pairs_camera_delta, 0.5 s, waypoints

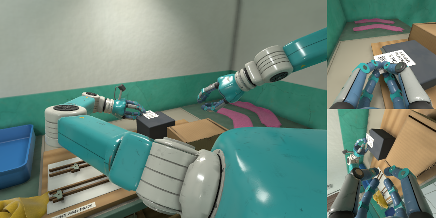R 129 -21 621, -65 41 64, -4 82 -57, 18, tips 0 -16 123, 16 0 123, 0 15 123, -15 0 123. L -91 14 844, 93 18 33, 37 -40 -84, 3, tips 0 8 123, 8 0 124, 0 -8 125, -7 0 124. Base. Camera 415, 0 -93 -37

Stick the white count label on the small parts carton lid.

R: position x=+0 y=+0 z=+0 grip=+1 thumb thumb_x=+0 thumb_y=-1 thumb_z=+0 index index_x=+0 index_y=+0 index_z=+0 middle middle_x=+0 middle_y=+0 middle_z=+0 ring ring_x=+0 ring_y=+0 ring_z=+0 | L: position x=+5 y=-28 z=-17 rotation rx=+0.4 ry=+0.0 rz=+0.0 grip=-3 thumb thumb_x=+0 thumb_y=-20 thumb_z=-14 index index_x=-30 index_y=+0 index_z=-22 middle middle_x=+0 middle_y=+30 middle_z=-24 ring ring_x=+26 ring_y=+0 ring_z=-22 | base forward=+0 left=+0 turn_left=+0.0
